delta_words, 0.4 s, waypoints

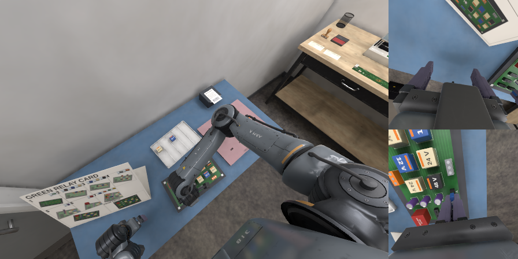R -23 822 14, 0 100 0, 57 0 -82, 8. L -268 778 -124, 0 100 0, 68 0 74, 94. Base. Camera 1738, 0 90 43, 100 0 0

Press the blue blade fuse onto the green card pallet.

R down 10 tipaway 0 close 7 L right 0 B500500500
